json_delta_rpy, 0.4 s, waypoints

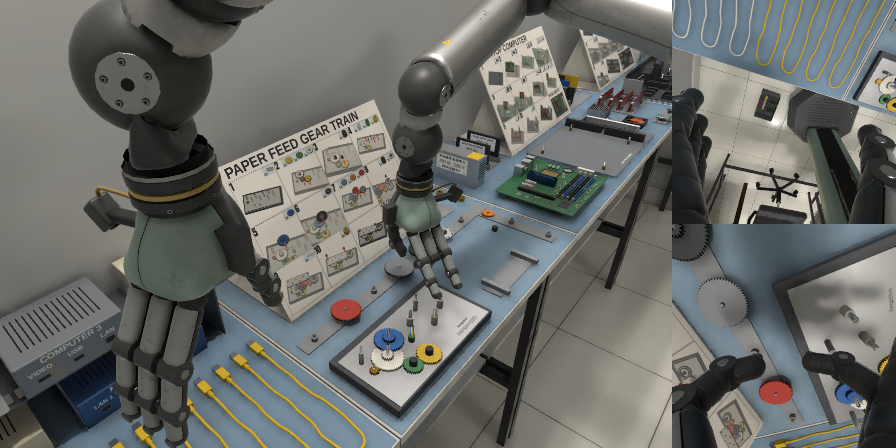R 483 -118 887, 1 2 -100, -86 51 0, 28, tips 0 -24 129, 23 98 134, 0 22 131, -23 100 131. L 474 341 1120, 0 0 -100, 0 -100 0, 126, tips 0 76 145, 23 -74 147, 0 -74 147, -23 -74 147. Base. Camera 233 533 1426, 44 -71 -55, -87 -49 -5

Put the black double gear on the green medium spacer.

{"right": {"position": {"x": 23.1, "y": -123.7, "z": -8.4}, "rotation": {"roll": 0.0, "pitch": 2.5, "yaw": 5.9}, "thumb": {"thumb_x": 0.0, "thumb_y": 0.3, "thumb_z": -0.8}, "index": {"index_x": 0.0, "index_y": 3.7, "index_z": -2.8}, "middle": {"middle_x": 0.0, "middle_y": 0.6, "middle_z": -0.1}, "ring": {"ring_x": 0.0, "ring_y": 3.6, "ring_z": -3.6}}, "left": {"position": {"x": 0.0, "y": -0.4, "z": 0.4}, "rotation": {"roll": 0.1, "pitch": 0.0, "yaw": 0.0}}, "base": {"forward": 0.0, "left": -0.1, "turn_left": 0.0}}
